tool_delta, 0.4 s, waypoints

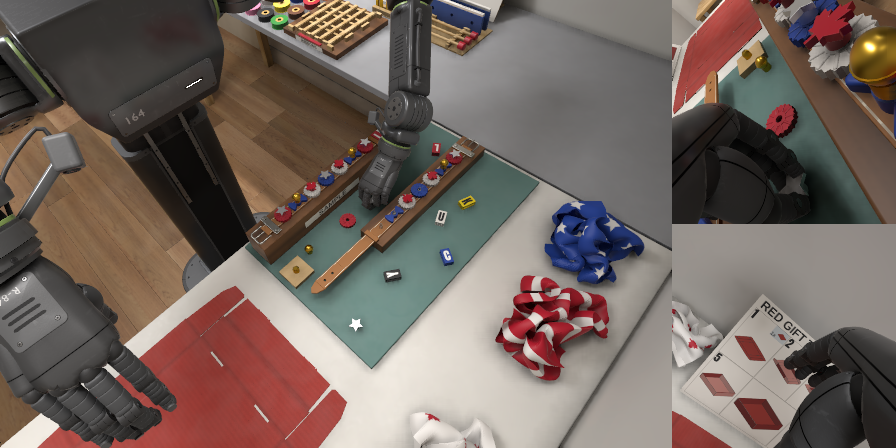R -198 322 92, 0 100 0, 67 0 -74, 81, tips 13 -10 103, 18 89 104, 3 89 105, -11 90 102, -24 88 86. L 16 700 525, 0 100 0, 64 0 77, 8, tips 13 -28 105, 20 -49 106, 6 -49 106, -8 -34 54, -18 -33 49. Base. Camera 723, -8 83 55, 100 9 0

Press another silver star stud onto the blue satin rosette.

R500500500 L499501477500500496492t501491497i499505498m499505498r500500497l500500497 B500500500
